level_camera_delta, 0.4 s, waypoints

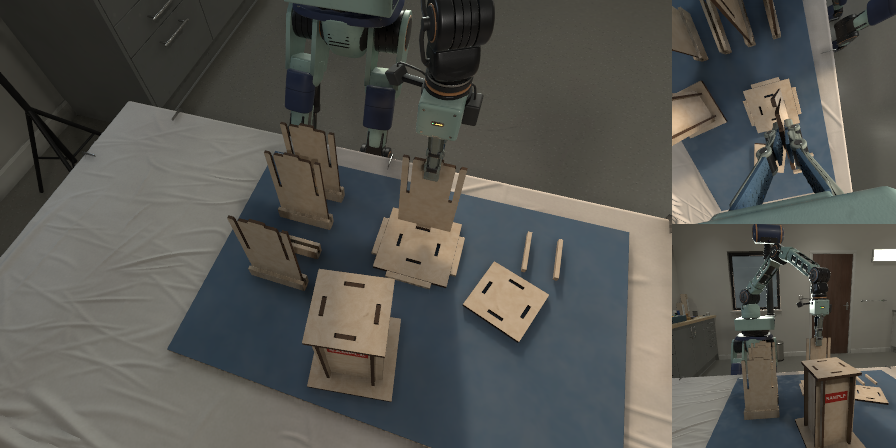R 122 614 491, 0 100 0, 34 0 94, 5. Base. Camera 838, -6 85 53, 100 8 0

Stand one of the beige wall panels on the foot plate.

R499509501500500500495 B500500500
